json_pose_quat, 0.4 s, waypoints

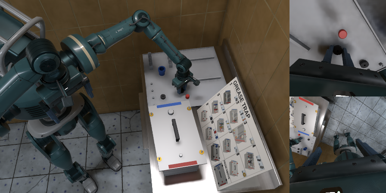R 351 29 562, 0 0 -100, 0 -100 0, 110. L 307 594 25, 0 0 -100, -11 -99 0, 29. Base. Camera 794 -47 1144, -45 34 -83, 69 72 -7
{"right": {"position": [0.351, 0.029, 0.562], "rotation": [0.001, -1.000, 0.000, 0.000], "gripper": 0.110}, "left": {"position": [0.307, 0.594, 0.025], "rotation": [0.001, 0.999, -0.054, 0.002], "gripper": 0.029}, "base": [0.000, 0.000, 0.000]}

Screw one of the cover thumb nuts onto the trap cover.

{"left": {"position": [0.307, 0.594, 0.052], "gripper": 0.000}}
